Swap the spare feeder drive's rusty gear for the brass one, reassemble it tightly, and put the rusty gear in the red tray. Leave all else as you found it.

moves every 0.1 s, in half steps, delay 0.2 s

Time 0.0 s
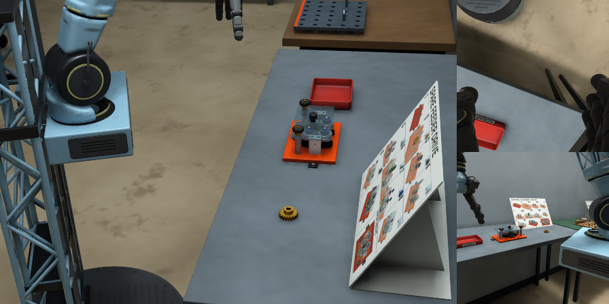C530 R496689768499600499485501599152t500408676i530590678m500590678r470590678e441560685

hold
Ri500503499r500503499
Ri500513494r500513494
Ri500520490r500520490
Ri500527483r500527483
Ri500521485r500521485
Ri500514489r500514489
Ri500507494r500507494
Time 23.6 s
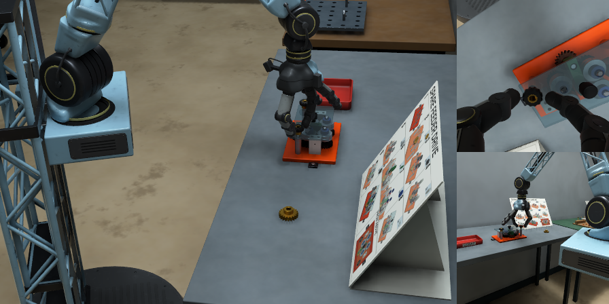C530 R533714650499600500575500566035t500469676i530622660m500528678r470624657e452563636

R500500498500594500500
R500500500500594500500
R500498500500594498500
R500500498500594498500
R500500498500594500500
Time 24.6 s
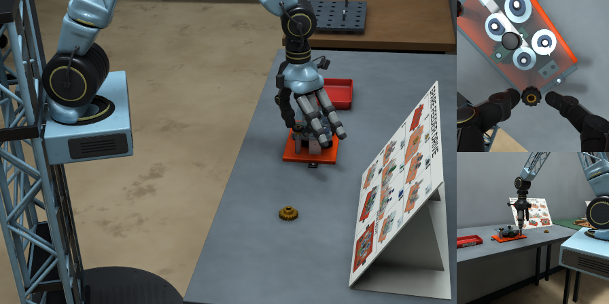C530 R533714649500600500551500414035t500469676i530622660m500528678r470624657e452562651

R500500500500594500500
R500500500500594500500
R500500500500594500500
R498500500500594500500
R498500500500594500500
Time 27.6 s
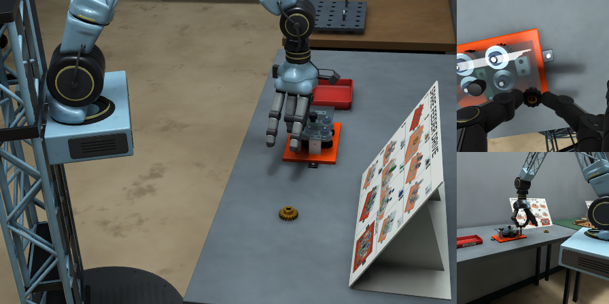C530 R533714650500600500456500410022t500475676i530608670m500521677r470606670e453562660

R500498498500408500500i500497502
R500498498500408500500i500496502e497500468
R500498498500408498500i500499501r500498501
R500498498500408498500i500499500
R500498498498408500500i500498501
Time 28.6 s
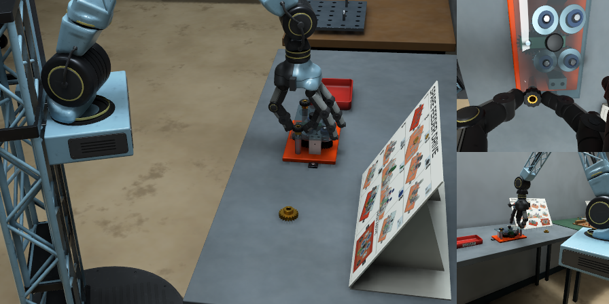C530 R533714650500600500598500479022t500475676i530602673m500521677r470595676e452562647

R502498498500408500500i500495502e498504464
R502498498500408500500
R502498498500408500500
R500500500498406500500
R500498500500404500500
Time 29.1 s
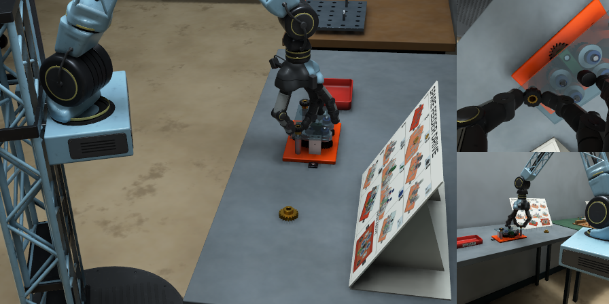C530 R533714650500600500579500561022t500476676i530596675m500521677r470595676e452563639

R502498500500404500500
R502498498500404500500
R500498500500402500500e500510458
R500500500500402500500
R500500500500404498500
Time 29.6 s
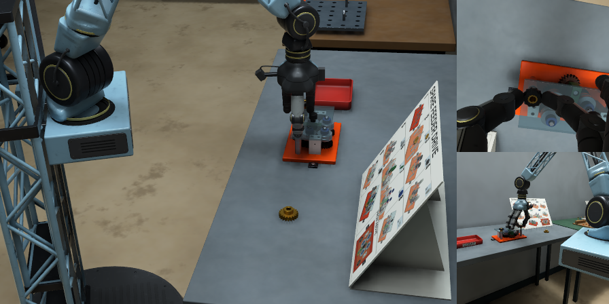C530 R532714650500600500511500599022t500476675i530595676m500522677r470596676e452564631

R500498500500404498500
R500498500500404500500
R500500500498404500500
R500500500498402500500e502524445
R500498500500400500500
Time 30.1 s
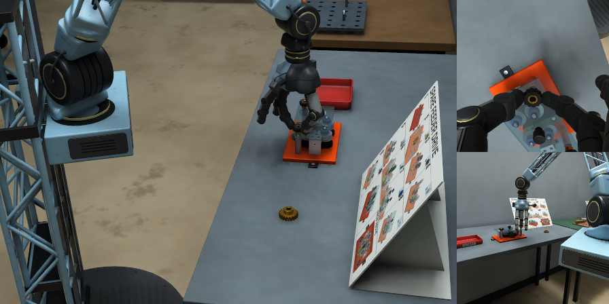C530 R532714650500600500429500570022t500476675i530595676m500522677r470595676e451568619

R500500498500400500500
R500500500500402500500
R500498500500404500500
R500498498500432500500
R498500500500470500500
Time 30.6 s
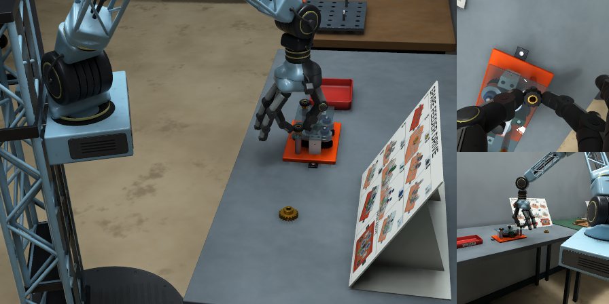C530 R533714650500600500403500477022t500476675i530595676m500522677r470595676e452575604

R498500500
hold
Rt500512496m500483494
Rt500505498m500492497e501502494
R498500498500502500500t500499500m500500501e502508486
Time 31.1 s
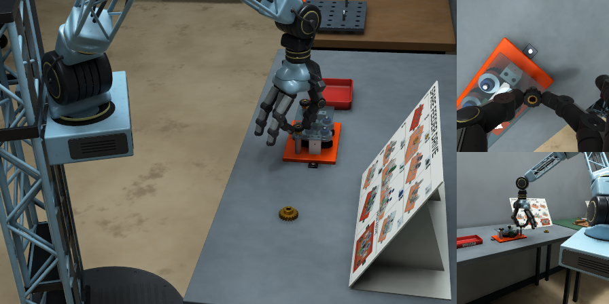C530 R533714650500600500411500455022t500476675i530595676m500522677r470595676e453578599

R500500500500506500500m500501500e502510484
R500500500500512500500e500510488
R500500500500530500500t500500499m500501500
R498500500500550500500t500498500m500502500
R498498502500572500500t500496500m500504500e496464555
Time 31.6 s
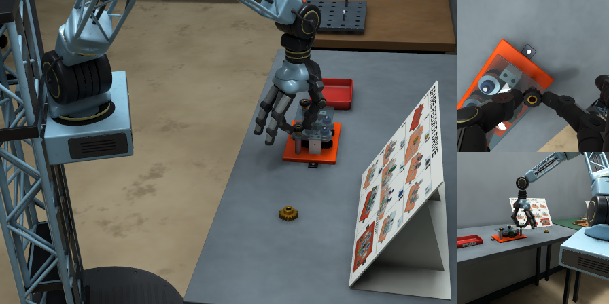C530 R533714650500600500408500462026t500474676i530595676m500523678r470595676e453580596

R500498502500590500500
R500498500500598500500
R500500500500598500500i500514493r500514492
R500500500502598500500i500520489m500501500r500517491
R500498502500598500500i500519488m500501500r500519488
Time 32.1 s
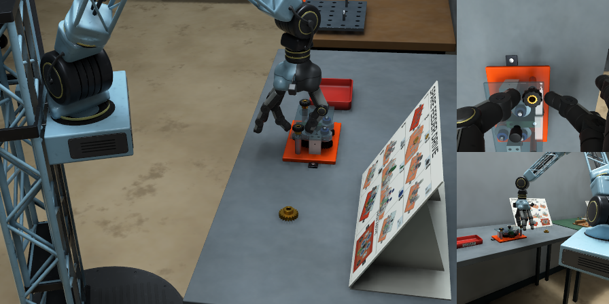C530 R532714650500600500407500536034t500470676i530596676m500527678r470595676e452572609

R500498500500598500500i500514489r500516489
R502498500500598500500i500510492r500512490
R502500500500598500500i500508494r500508493
R500500500500596500500
R500500502500596500500r500503497
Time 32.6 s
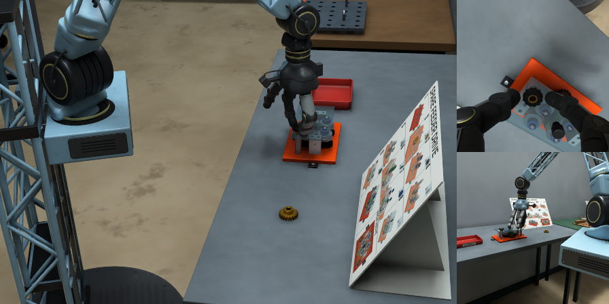C530 R533714650500600500464500593035t500470676i530620661m500528678r470622660e451566623

R500498500500594500500r500503497
R500500500500594500500r500503497
R500500500500594500500r500506495e500494526
R500498500500594500500
R502498498502594500500r500507493
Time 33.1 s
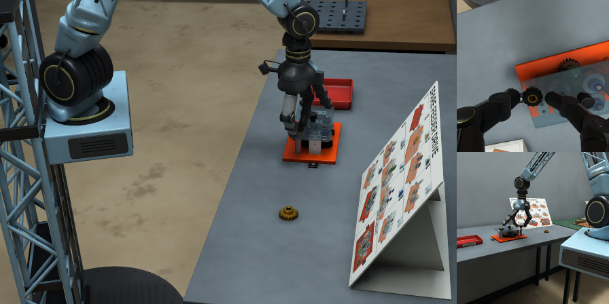C530 R533714650500600500558500582035t500470676i530625657m500528678r470618663e452563634

R500500500502594500500r500503497
R500500500500594500500r500502498
R500500498500594500500
R500500500500594500500r500504496
R500500498500592500500
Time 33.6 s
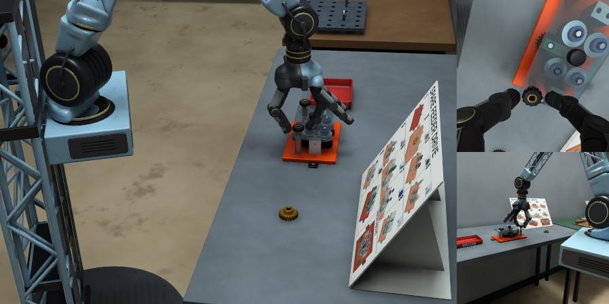C530 R533714650500600500600500507035t500470676i530624657m500528678r470622660e452562642

R500500500500592500500
R498500500500594500500r500504496
R498500500500594500500
R500500500500594500500
R500500500500594500500e499500518
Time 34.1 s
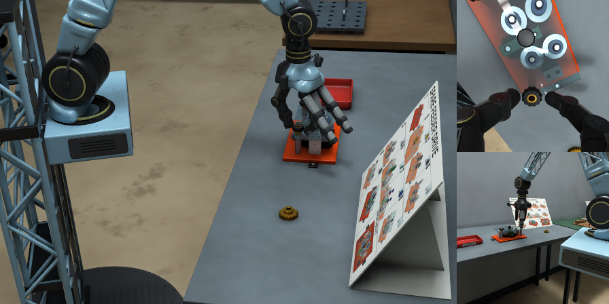C530 R533714649500600500569500427035t500470676i530624657m500528678r470622660e452562649

R500500500500594500500
R498500498500594500500
R498500500500594500500
R498500500500594500500
R500500500500594500500
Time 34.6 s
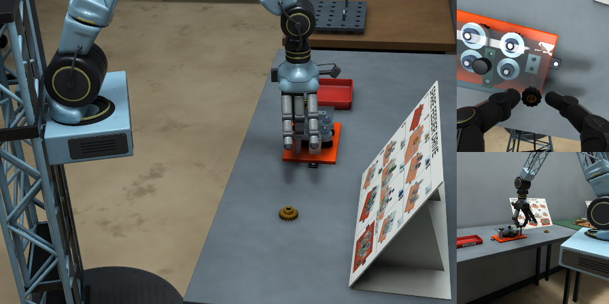C530 R533714649500600500487500401035t500470676i530624657m500528678r470622660e452562656

R500500500500594500500
R500500500500594500500
R498500500500594500500
R498500502500594500500
R500500502500594500500
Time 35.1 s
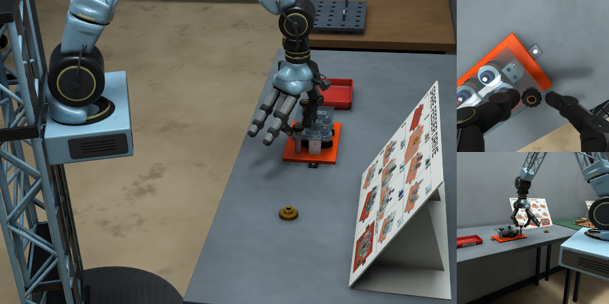C530 R532714649500600500415500447035t500470676i530624657m500528678r470622660e452562663

R500500500500578500500e503502520
R500500500500542500500
R500500498500512500500
R500500500
hold
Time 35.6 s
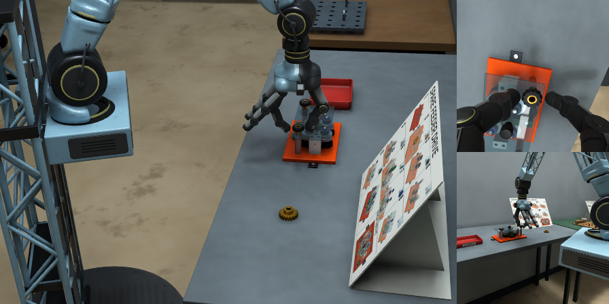C530 R532714650500600500400500508035t500470676i530624657m500528678r470622660e453562669

Rt500502500m500498500r500503497
Rt500505500m500496500
Rm500496500e501502508
Rt500505500m500496500
R500500500500498500500t500502499m500497499
R500500500500494500500t500506498i500497502m500491497r500501499
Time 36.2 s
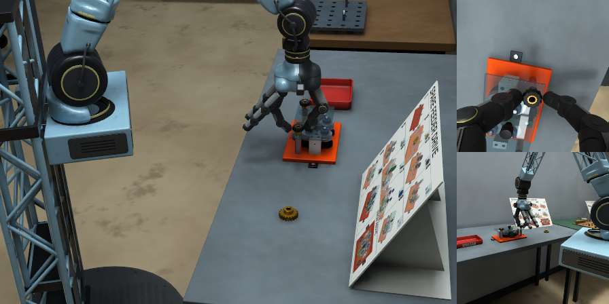C530 R532714650500600500400500507028t500473676i530624657m500524678r470621660e453562670

R500500500500480500500t500511496i500494505m500483494r500497502
R500500500500448500500t500513496i500493506m500481493r500494505
R500498498500420500500t500514496i500492506m500481493r500493505
R500498498500408500500i500492506m500481493r500495503
R500498498498406500500t500514495i500492506r500496503
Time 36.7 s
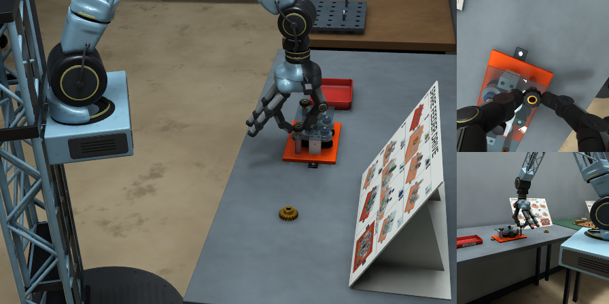C530 R532714650500600500402500480023t500475675i530618662m500521677r470614666e453562668

R500498498500408500500i500492505r500493504
R500498498500408500500i500492505
R500498498500408500500r500496502
R500498498500408500500i500494504r500495502
R500498498500408500500i500494503r500494503
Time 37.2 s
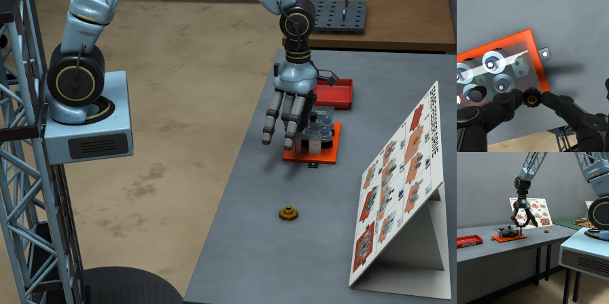C530 R533714650500600500452500412022t500475675i530606671m500521677r470604672e453562662

R500498498500408500500
R500498498500408500500i500499500r500494503e497500468
R500498498500408500500i500498501
R500498498500408500500i500497501
R500498498500408500500
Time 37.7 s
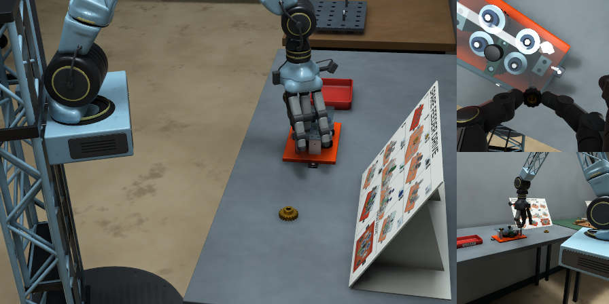C530 R533714650500600500535500406022t500475675i530600674m500521677r470597676e452562655

R500498498500408500500i500497501
R500498498500408500500
R500498498500408500500
R500498498500408500500
R500498498500408500500
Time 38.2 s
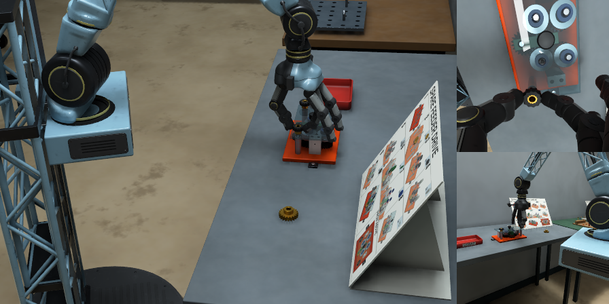C530 R533714650500600500591500458022t500475675i530596676m500521677r470595676e452562648

R502498498500408500500e499504466
R502498498500408500500
R502498498500408500500
R500498498500406500500
R502498498500406498500
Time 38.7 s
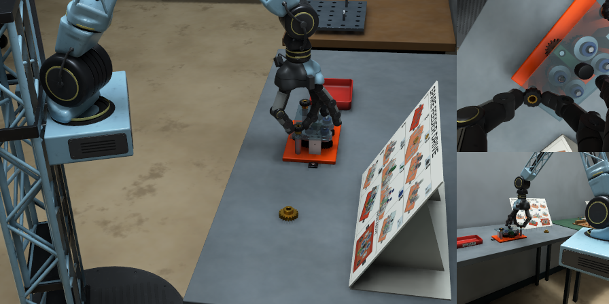C530 R533714650500600500587500550022t500475675i530595676m500521677r470595676e451562640

R502498498500404498500
R502498500498404500500
R502500500498404500500e502510459
R500498498500404500500
R500498498500404500500
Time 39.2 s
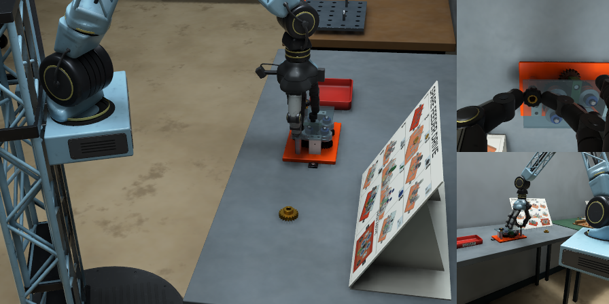C530 R533714650500600500516500599022t500476675i530595676m500521677r470596676e451564633

R502500500500404500500
R500500500500404500500
R500500498500402500500
R500500500500402500500
R500500500500404500500
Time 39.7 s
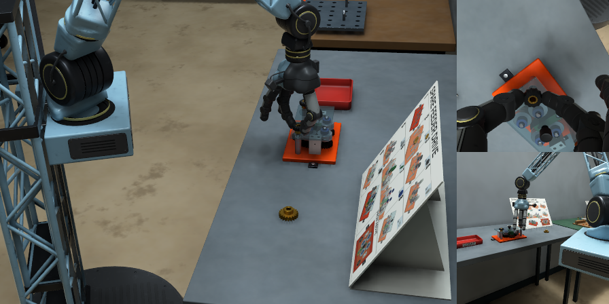C530 R532713650500600500433500574022t500476675i530595676m500522677r470595676e451567621

R500500498500402500500
R500500500500400500500e503528439
R500500500500400500500
R500500500500410500500
R500496500500446498500e500524458
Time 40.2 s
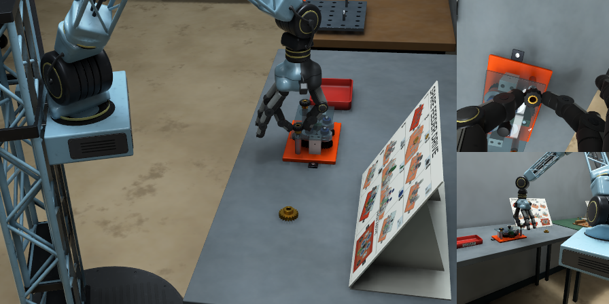C530 R533713650500600500400500490022t500476675i530595676m500522677r470595676e452573607

R500490500500482498500
R500484500500498500500e493508481
R498482502e493508481
R500488498
hold
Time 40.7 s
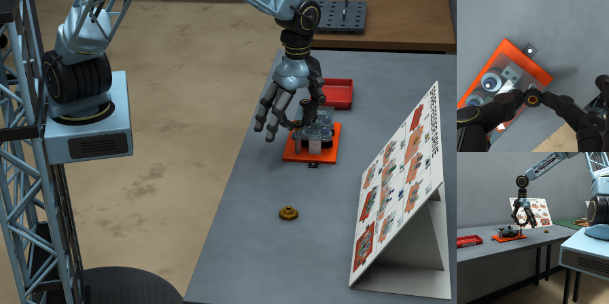C530 R533711650500600500409500458022t500476675i530595676m500522677r470595676e451578597

hold
hold
R500486500e496508484
R500472500500506500500e488510476
R499452494500532500500e471486498
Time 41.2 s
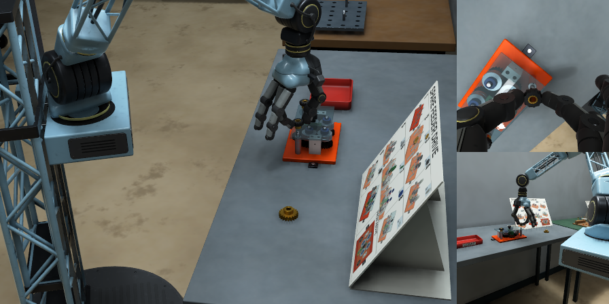C530 R533710649500600500409500458022t500476675i530595676m500522677r470595676e451579596

R496438488500562500500
R493438483500590500500
R494454473502608500500
R495476466502614500500
R492494463500612502500
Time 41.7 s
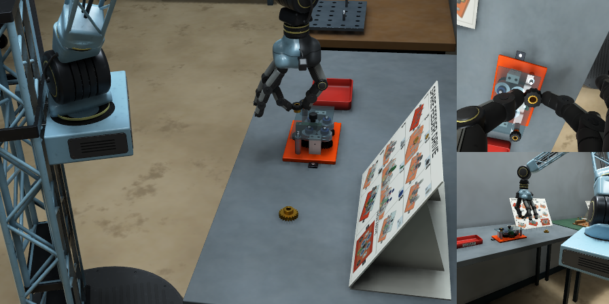C530 R532696647500600500400500509022t500476675i530595676m500522677r470595676e442572600

R495508468500606502500
R496516474500600500500
R497522478500596500500
R495522483500594500500
R498524484500592500500e510494525
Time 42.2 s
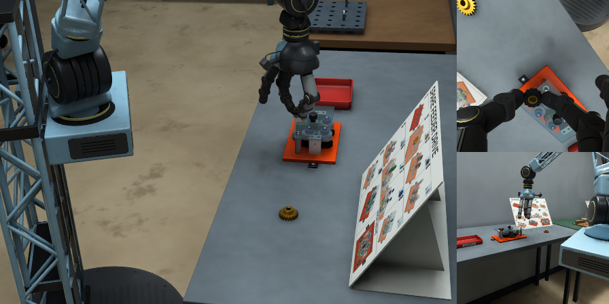C530 R530697638500600500454500589022t500476675i530595676m500522677r470595676e437563616

R496524488500592500500e512496523
R497526490500590500500e514498522
R499526492500590500500e514498524
R497524492500590500500e516500522
R499524492500590500500
